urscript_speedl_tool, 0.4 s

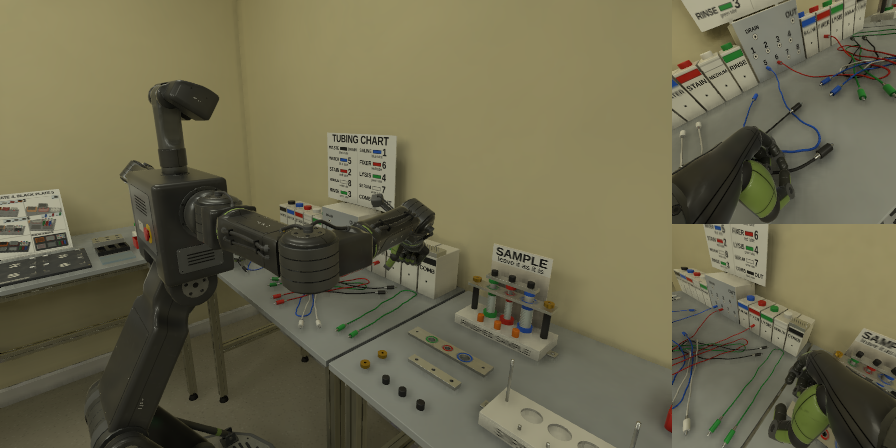R 144 375 882, -36 90 26, 59 0 81, 17, tips 17 25 106, 17 69 108, 7 44 74, -10 41 66, -21 39 60. L -407 581 1414, 15 95 -27, -89 0 -47, 0, tips 18 -38 106, 20 -51 108, 7 -45 63, -10 -43 56, -22 -42 51. Base. Camera 1445, 0 28 96, 100 1 0

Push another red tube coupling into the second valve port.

speedl(in_tool([0.001, 0.000, 0.000, 0.00, 0.00, 0.00]), a=5) # right
rq_move(210) # right
set_thumb([0.000, 0.000, 0.000]) # right
set_index([0.000, 0.000, 0.000]) # right
set_middle([0.000, 0.000, 0.000]) # right
set_ring([0.000, 0.000, 0.000]) # right
set_little([0.000, 0.000, 0.000]) # right
speedl(in_tool([-0.010, 0.026, 0.034, -0.02, 0.00, 0.06]), a=5) # left
rq_move(255) # left
set_thumb([-0.001, 0.005, 0.004]) # left
set_index([-0.001, -0.004, 0.004]) # left
set_middle([0.000, 0.000, 0.000]) # left
set_ring([0.000, 0.000, 0.000]) # left
set_little([0.000, 0.000, 0.000]) # left
set_base([0.000, 0.000, 0.000])
